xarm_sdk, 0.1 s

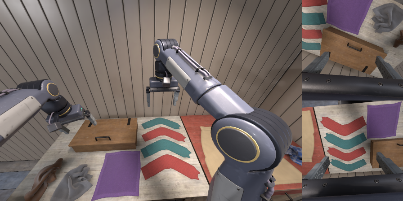R 438 -85 522, 0 0 -100, 0 100 0, 110. L 407 297 428, 23 -6 -97, -25 96 -12, 110. Base. Camera 60 -6 795, 83 -6 -56, -8 -100 0
right.set_servo_cartesian([438.1, -85.1, 521.7, -180.0, -0.1, 180.0])
right.set_gripper_position(850)
left.set_servo_cartesian([406.9, 297.5, 428.4, -172.8, 11.9, -164.0])
left.set_gripper_position(850)
base.move(0.0, 0.0, 0.0)

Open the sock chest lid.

right.set_servo_cartesian([438.1, -84.9, 521.9, -179.9, -0.1, 180.0])
left.set_servo_cartesian([432.2, 301.6, 398.2, -166.9, 15.8, -155.0])
base.move(0.0, -0.1, 0.0)
